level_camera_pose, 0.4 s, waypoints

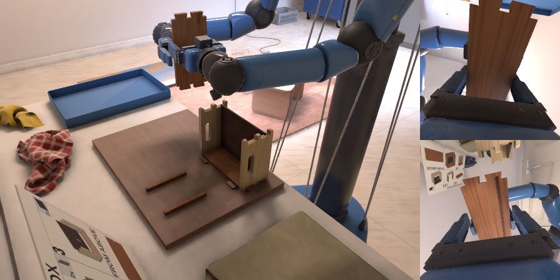R -63 324 877, 39 -1 -92, 92 0 39, 94. L -54 284 855, -39 1 92, -92 0 -39, 89. Base. Camera 617, 0 56 83, 100 1 0
R484581469539499408592500539094 L486571464461501592408500461089 B500500500

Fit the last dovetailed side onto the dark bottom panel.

R483581473539499408592500539094 L487571463460505592408501460079
